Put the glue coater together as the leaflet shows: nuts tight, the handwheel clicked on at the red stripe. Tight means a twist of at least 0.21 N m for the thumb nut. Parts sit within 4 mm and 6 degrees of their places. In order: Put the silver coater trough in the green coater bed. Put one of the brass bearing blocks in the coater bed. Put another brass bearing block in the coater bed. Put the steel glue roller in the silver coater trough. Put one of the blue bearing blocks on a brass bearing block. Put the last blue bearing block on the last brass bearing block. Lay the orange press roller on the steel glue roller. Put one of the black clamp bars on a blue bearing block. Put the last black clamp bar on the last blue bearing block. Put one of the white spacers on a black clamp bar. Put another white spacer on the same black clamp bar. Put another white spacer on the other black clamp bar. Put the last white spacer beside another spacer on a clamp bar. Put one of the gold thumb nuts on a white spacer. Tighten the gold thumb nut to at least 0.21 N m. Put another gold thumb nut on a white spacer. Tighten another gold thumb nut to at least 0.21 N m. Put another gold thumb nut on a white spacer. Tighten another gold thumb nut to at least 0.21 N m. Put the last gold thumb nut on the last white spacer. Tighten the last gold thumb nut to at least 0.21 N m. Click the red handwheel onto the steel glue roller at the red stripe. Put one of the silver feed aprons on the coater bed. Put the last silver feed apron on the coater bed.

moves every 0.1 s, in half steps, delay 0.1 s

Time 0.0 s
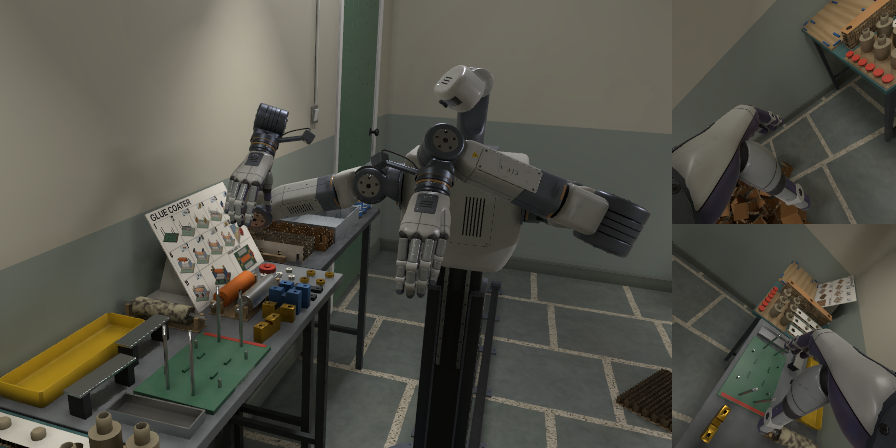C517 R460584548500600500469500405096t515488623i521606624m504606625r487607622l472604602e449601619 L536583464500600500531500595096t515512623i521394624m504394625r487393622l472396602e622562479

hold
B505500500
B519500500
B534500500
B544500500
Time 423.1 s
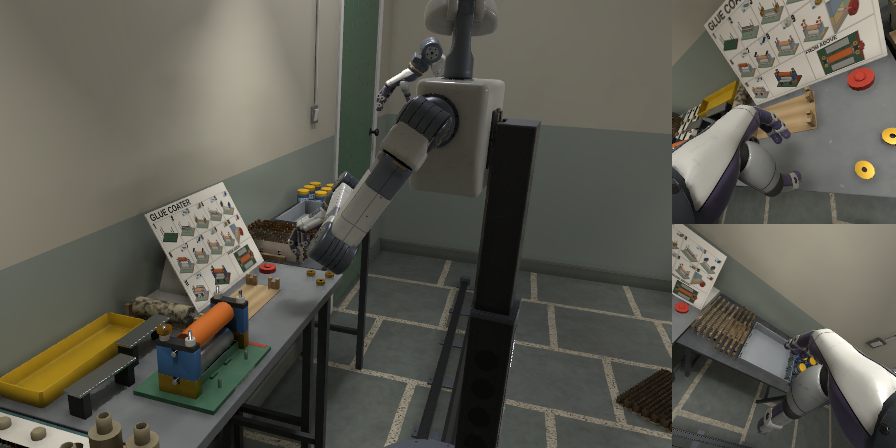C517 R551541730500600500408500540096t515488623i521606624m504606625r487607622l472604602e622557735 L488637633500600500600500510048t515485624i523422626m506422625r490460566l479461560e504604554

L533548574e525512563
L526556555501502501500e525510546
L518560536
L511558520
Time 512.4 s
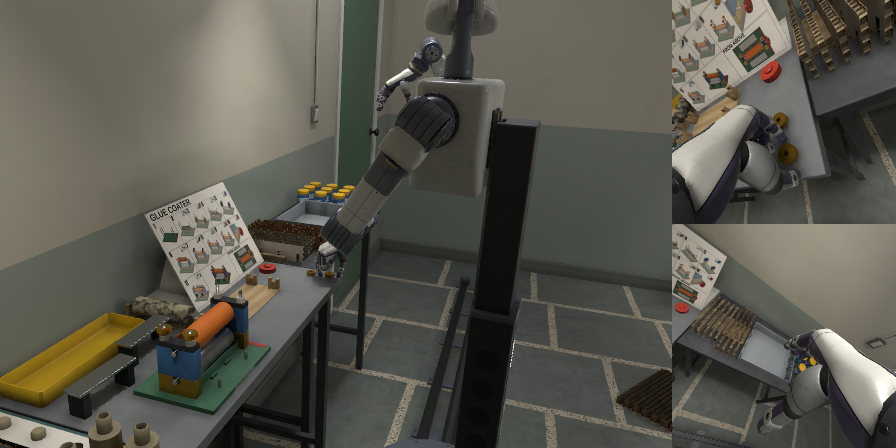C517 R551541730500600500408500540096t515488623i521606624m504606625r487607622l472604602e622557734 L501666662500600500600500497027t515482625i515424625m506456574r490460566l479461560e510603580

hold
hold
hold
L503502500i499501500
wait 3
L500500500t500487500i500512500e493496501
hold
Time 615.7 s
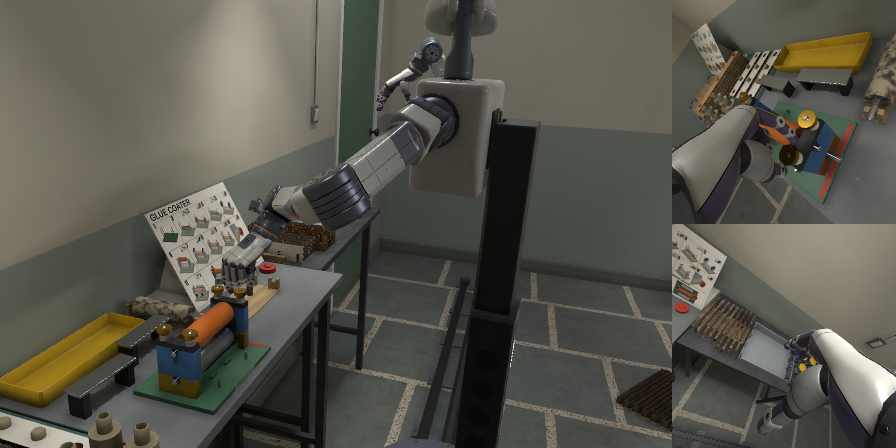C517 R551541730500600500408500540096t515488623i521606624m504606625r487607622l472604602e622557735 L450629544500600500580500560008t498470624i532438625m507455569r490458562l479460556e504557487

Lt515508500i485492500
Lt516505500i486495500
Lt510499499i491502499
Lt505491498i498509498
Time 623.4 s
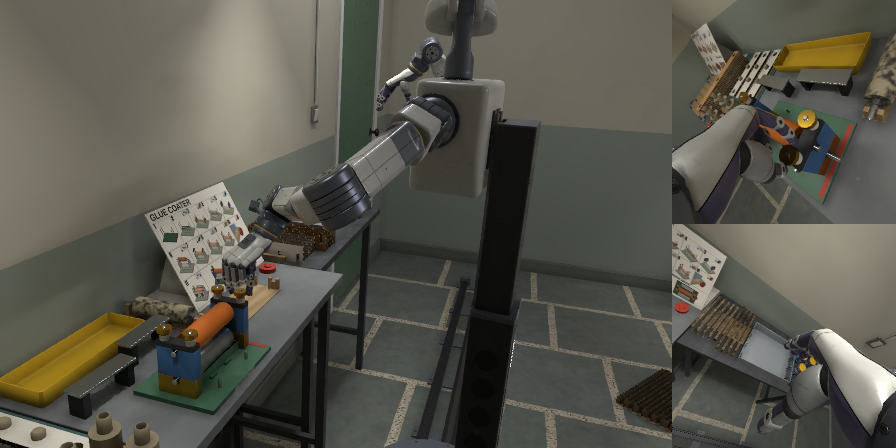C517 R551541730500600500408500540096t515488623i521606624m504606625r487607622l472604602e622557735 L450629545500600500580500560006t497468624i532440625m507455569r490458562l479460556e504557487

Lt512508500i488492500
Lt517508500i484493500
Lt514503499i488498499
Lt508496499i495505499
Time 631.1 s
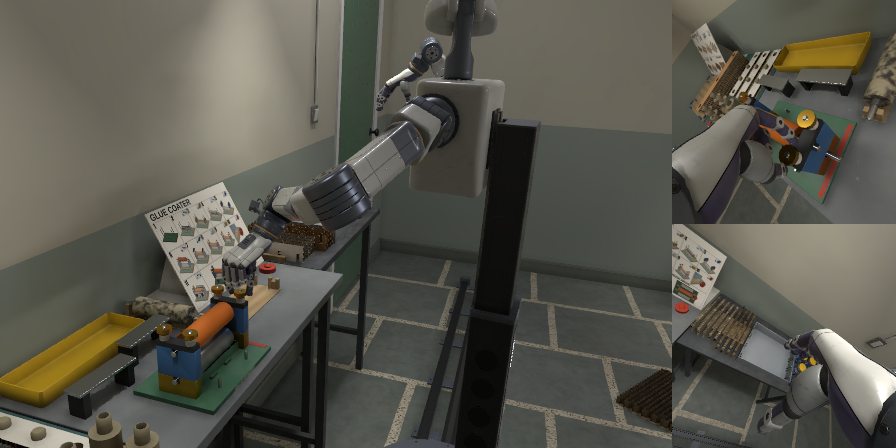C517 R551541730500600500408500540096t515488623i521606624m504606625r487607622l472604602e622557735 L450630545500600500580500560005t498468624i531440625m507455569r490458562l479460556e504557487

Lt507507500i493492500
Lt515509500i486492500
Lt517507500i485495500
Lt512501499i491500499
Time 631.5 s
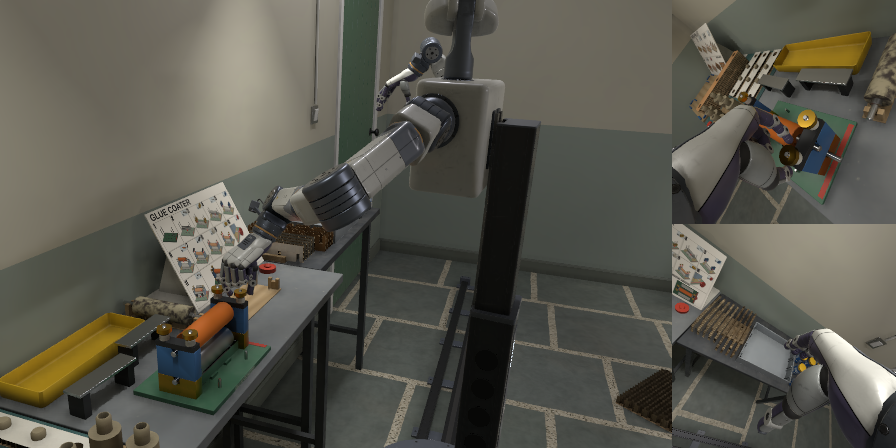C517 R551541730500600500408500540096t515488623i521606624m504606625r487607622l472604602e622557735 L450630545500600500580500560018t511476624i519431625m507455569r490458562l479460556e504557487

Lt506492498i497508498
Lt502486497i501514497
Lt501485497i502514497
Lt497487497i502513497
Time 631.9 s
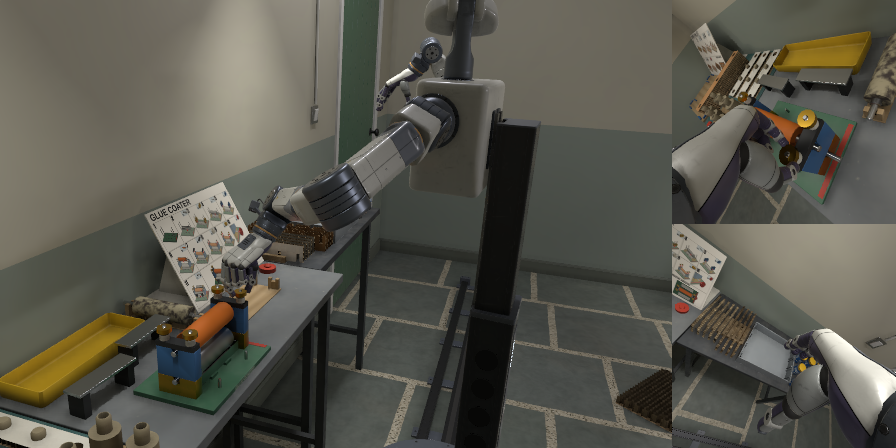C517 R551541730500600500408500540096t515488623i521606624m504606625r487607622l472604602e622557735 L450630545500600500580500560013t517473623i515435625m507455569r490458562l479460556e504557487

Lt496486497
Lt495486497i503514496
Lt496485497i505514496
Lt496484497i505515496
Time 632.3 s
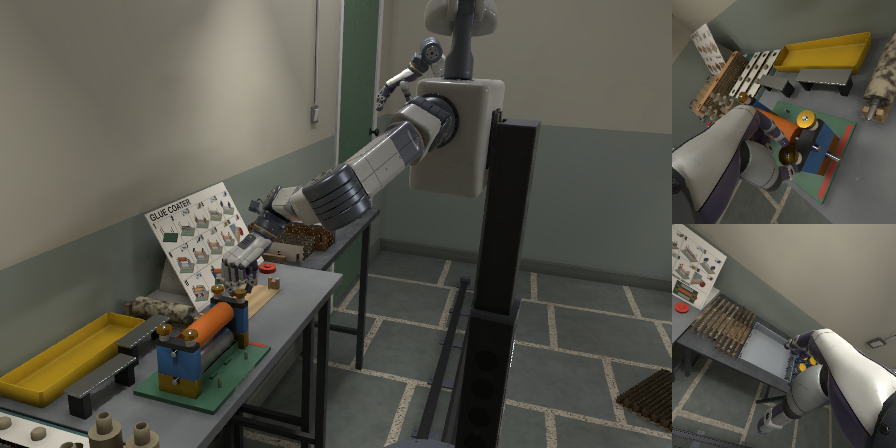C517 R551541731500600500408500540096t515488623i521606624m504606625r487607622l472604602e622557735 L450630545500600500580500560012t511473624i518436625m507455569r490458562l479460556e504557487

Lt497483497i504515496
Lt499482497i502515496
Li500515496
Lt503483498i499515496
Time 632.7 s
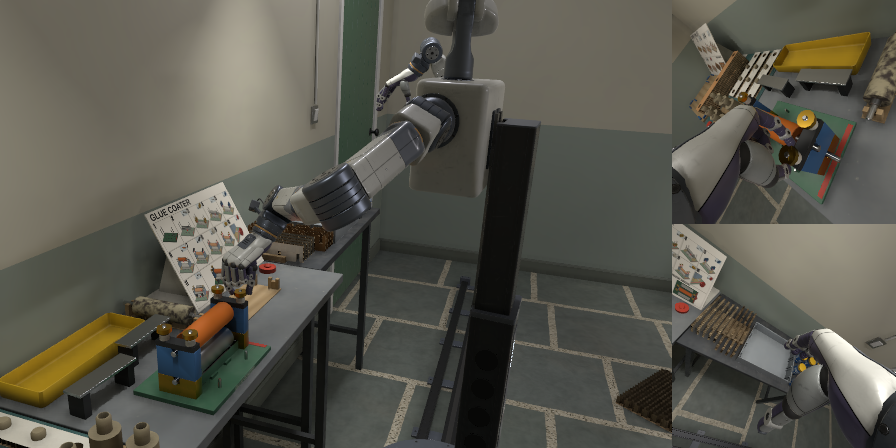C517 R551541731500600500408500540096t515488623i521606624m504606625r487607622l472604602e622557735 L450630545500600500580500560006t503469624i527440625m507455569r490458562l479460556e504557487

Lt496498500i504501500
Lt495501500i505498500
Lt497503500i502495500
L500502500t504506500i496493500
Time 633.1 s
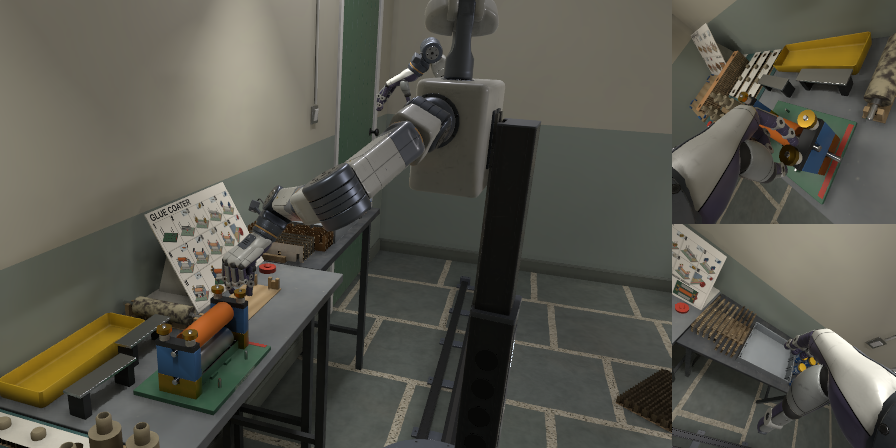C517 R551541730500600500408500540096t515488623i521606624m504606625r487607622l472604602e622557735 L450630544500600500580500560006t497468624i532439625m507455569r490458562l479460556e504557487

Lt512508500i488491500
Lt517507500i484493500
Lt514503499i488498499
Lt508496499i495505499
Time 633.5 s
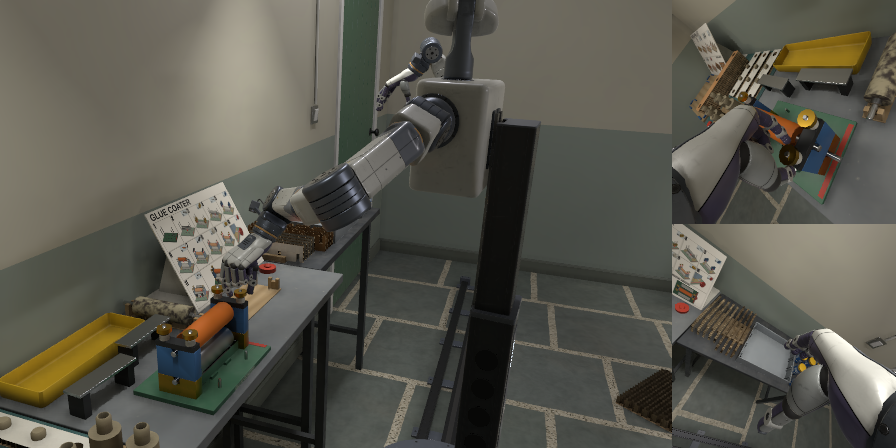C517 R551541730500600500408500540096t515488623i521606624m504606625r487607622l472604602e622557735 L450630545500600500580500560018t514476624i516431625m507455569r490458562l479460556e504557487

Lt503489498i500512498
Lt501485497i502515497
Lt497486497i502514497
hold
Lt496486497i503514496
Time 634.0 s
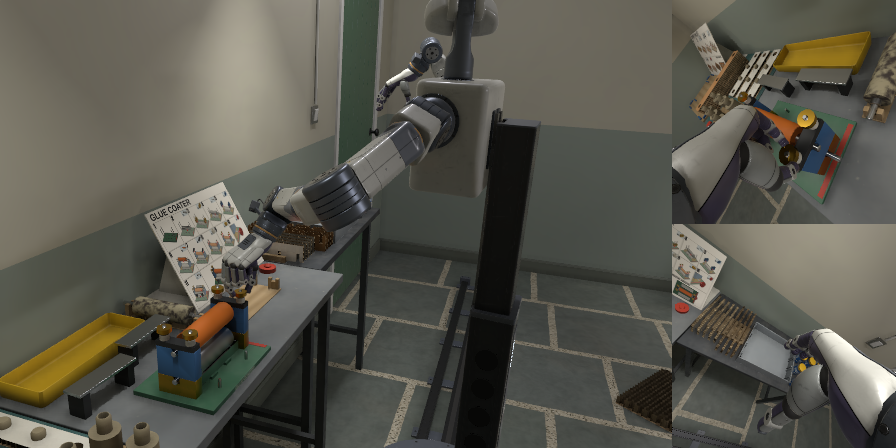C517 R551541730500600500408500540096t515488623i521606624m504606625r487607622l472604602e622557735 L450630545500600500580500560012t515473624i515435625m507455569r490458562l479460556e504557487

Lt496485497i504514496
Lt496484496i505515495
Lt497483496i505515495
Lt498482497i503516496
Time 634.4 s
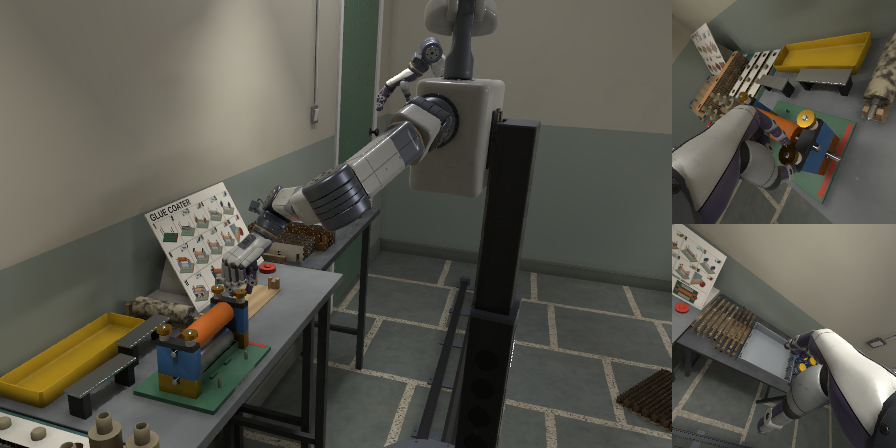C517 R551541730500600500408500540096t515488623i521606624m504606625r487607622l472604602e622557735 L450630545500600500580500560011t509472624i521436625m507455569r490458562l479460556e504557487

Li501516496
Lt502482498i499515496
Lt496497500i503502500
L499502499t495500500i504499500
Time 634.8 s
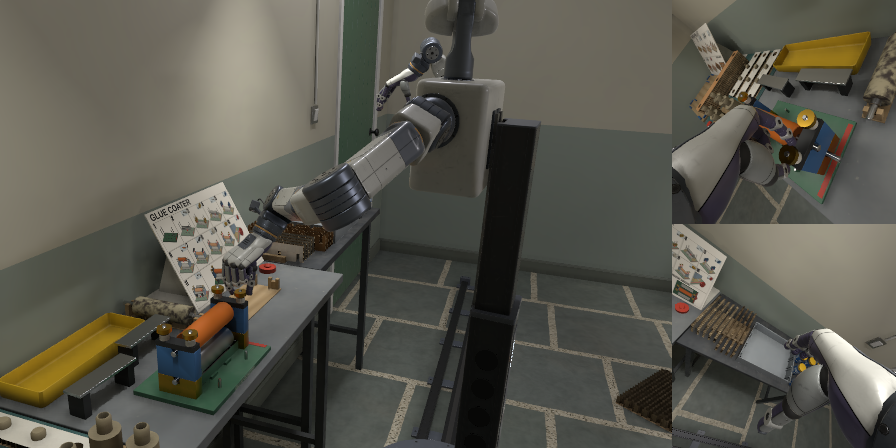C517 R551541730500600500408500540096t515488623i521606624m504606625r487607622l472604602e622557735 L450630545500600500580500560005t501468624i529441625m507455569r490458562l479460556e504557487

Lt496502499i504498499
Lt501504499i499495499
Lt509508500i492492500
Lt515508500i485492500
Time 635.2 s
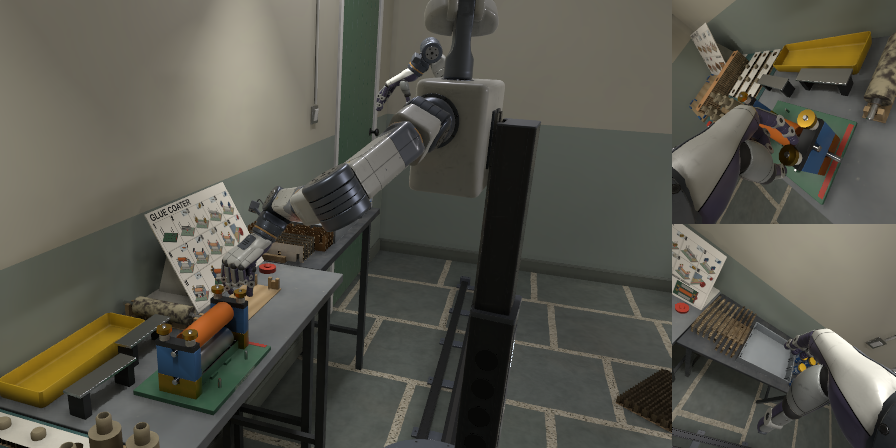C517 R551541730500600500408500540096t515488623i521606624m504606625r487607622l472604602e622557735 L450630545500600500580500560009t499470623i530437625m507455569r490458562l479460556e504557487

Lt516506500i486495500
Lt510499500i491502500
Lt505491499i498509499
Lt501485497i501515497
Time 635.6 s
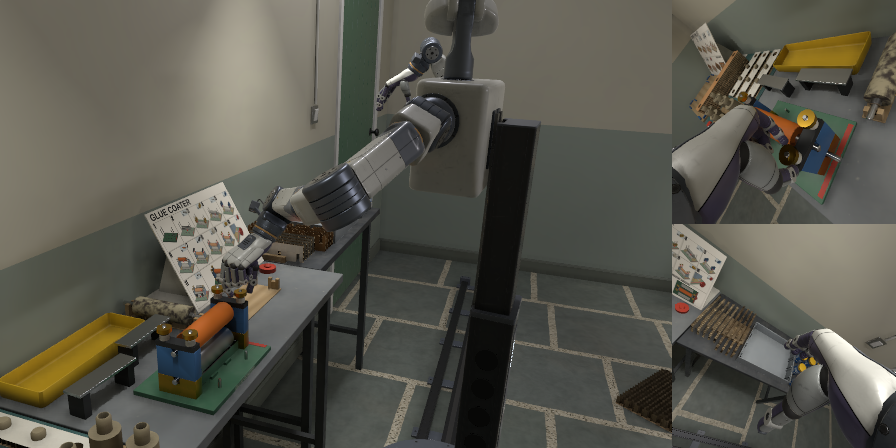C517 R551541730500600500408500540096t515488623i521606624m504606625r487607622l472604602e622557735 L450630545500600500580500560017t516476624i515432625m507455569r490458562l479460556e504557487

Lt498485497i502514497
hold
Lt497486496i503514496
Lt497485496i504514495
Lt496484496i505515495
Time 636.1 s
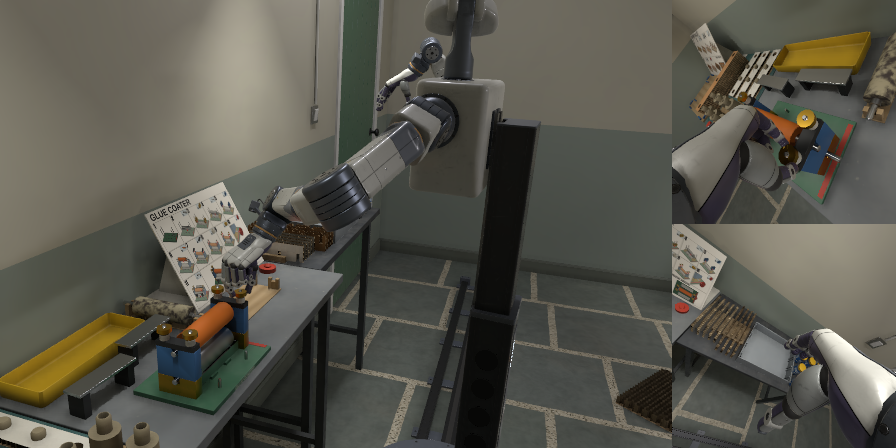C517 R551541730500600500408500540096t515488623i521606624m504606625r487607622l472604602e622557735 L450630545500600500580500560013t513473624i516435625m507455569r490458562l479460556e504557487

Lt496483497i505515496
Lt497482497i504515496
Lt499481497i502516496
hold
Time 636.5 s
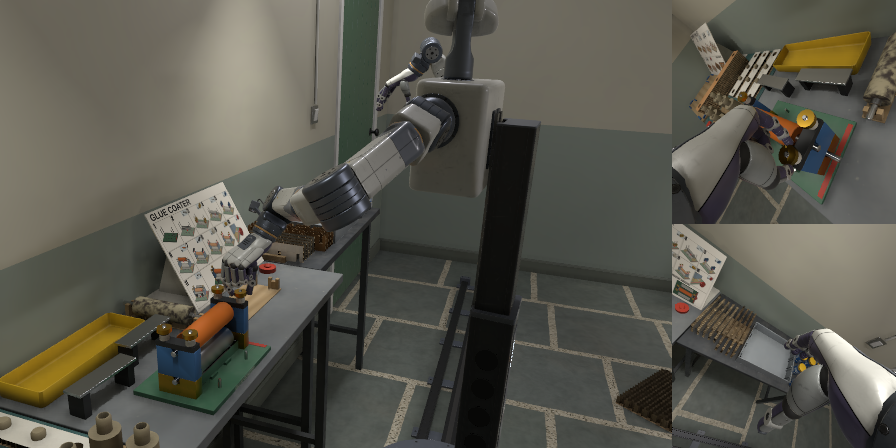C517 R551541730500600500408500540096t515488623i521606624m504606625r487607622l472604602e622557735 L450630545500600500580500560009t505471624i525438625m507455569r490458562l479460556e504557487

Lt496496500i503504500
Lt496499500i504501500
Lt495500500i505499500
Lt499503499i501497499
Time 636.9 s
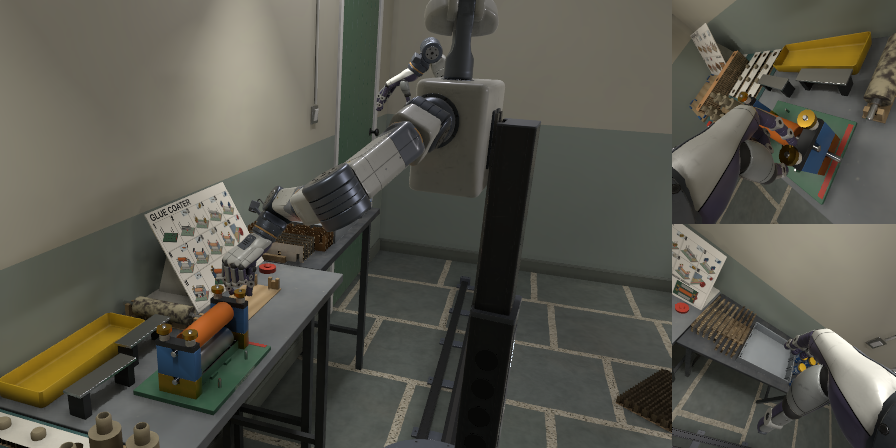C517 R551541730500600500408500540096t515488623i521606624m504606625r487607622l472604602e622557735 L450630545500600500580500560005t499468624i530440626m507455569r490458562l479460556e504557487

Lt506507500i495493500
Lt514509500i488492500
Lt517507500i485493500
Lt513502499i489499499
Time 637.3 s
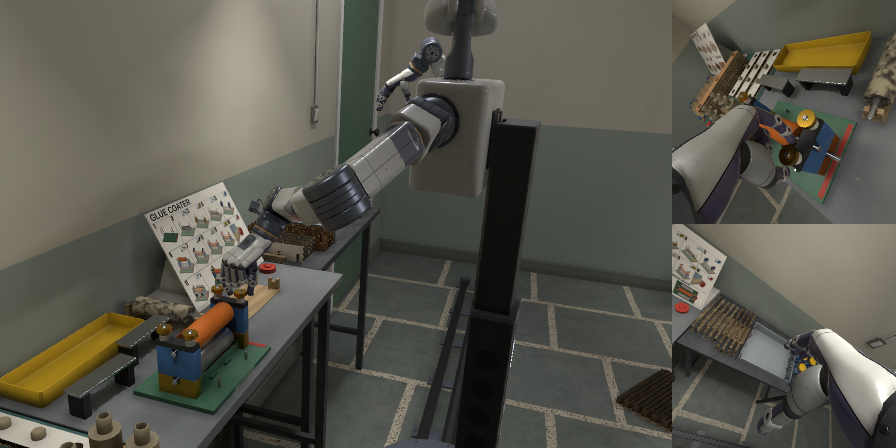C517 R551541730500600500408500540096t515488623i521606624m504606625r487607622l472604602e622557735 L450630545500600500580500560016t507475624i523432625m507455569r490458562l479460556e504557487

Lt506494499i495506499
Lt502487498i500513498
Lt501484497i502515497
Lt497486497
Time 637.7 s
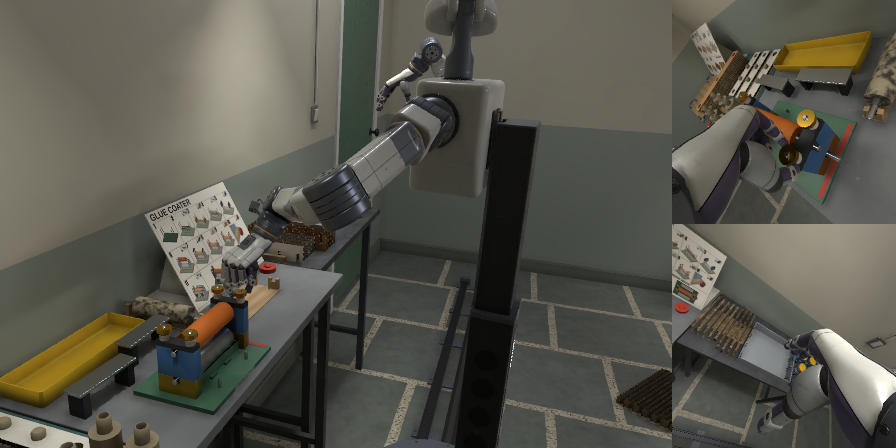C517 R551541730500600500408500540096t515488623i521606624m504606625r487607622l472604602e622557735 L450630545500600500580500560013t516474624i515435625m507455569r490458562l479460556e504557487

Li503514496
Lt497486497i504514496
Lt496485497i504514496
Lt496483497i504515496
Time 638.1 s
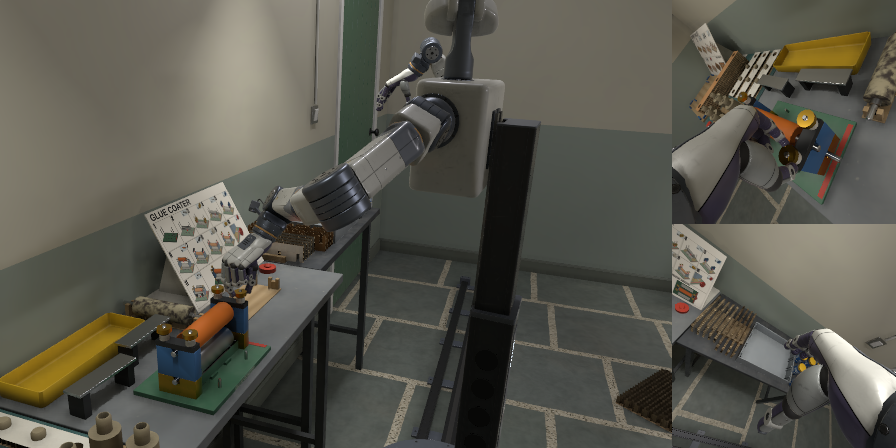C517 R551541730500600500408500540096t515488623i521606624m504606625r487607622l472604602e622557735 L450630545500600500580500560013t513473624i518435625m507455569r490458562l479460556e504557487

Lt497482497i504515496
Lt498482497i503516496
Lt500481497i501516495
Li499516495
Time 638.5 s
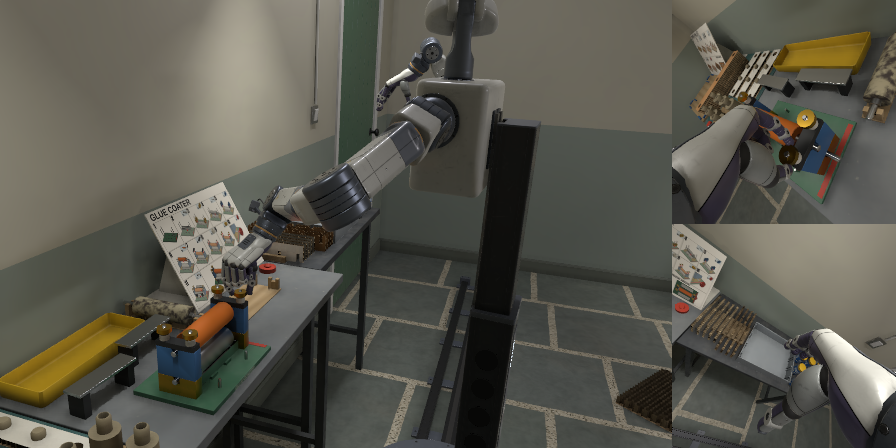C517 R551541730500600500408500540096t515488623i521606624m504606625r487607622l472604602e622557735 L450630545500600500580500560008t504470624i526438626m507455569r490458562l479460556e504557487

Lt496497499i503502499
Lt496500500i504498500
Lt497502500
Lt503505500i498494500
